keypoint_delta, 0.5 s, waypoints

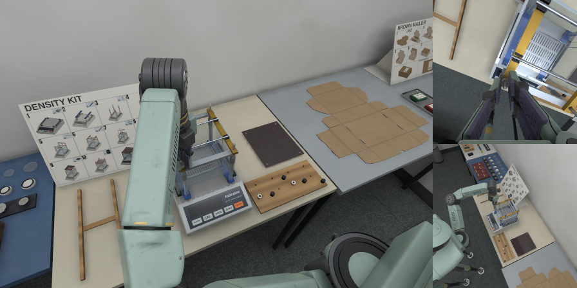R -84 469 340, 0 100 0, 68 0 73, 12. Base. Camera 1542, 1 76 65, 100 -1 0

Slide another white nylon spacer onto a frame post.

R500501500490500490510500510 B500500500
